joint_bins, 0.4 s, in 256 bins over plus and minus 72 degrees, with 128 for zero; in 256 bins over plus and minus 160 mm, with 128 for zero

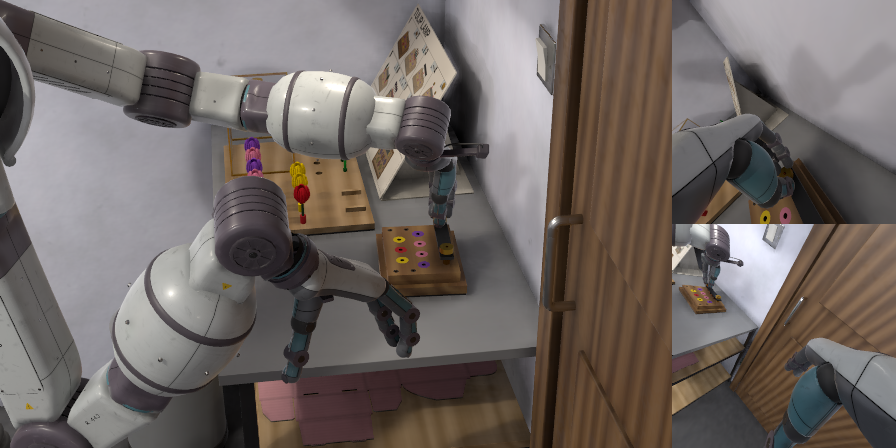R joints 16 1 38 140 21 -114 -24, 419 -407 257, 0 0 -100, 100 0 0, 119, tips 21 -13 152, 30 130 154, 6 130 155. L joints 66 14 -64 61 16 -91 97, 853 117 85, 0 1 -100, -56 -83 -1, 12, tips 23 -43 152, 34 -76 154, 9 -75 154. Torso joints 554. Base. Camera -42 -1424 1068, 36 80 -49, 90 -42 -3

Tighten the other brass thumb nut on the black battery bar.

128 128 128 128 128 128 128 255 128 128 128 128 128 128 128 128 128 129 149 118 146 151 178 63 0 127 131 130 128 128 128 128 128 128 128 128 128 128
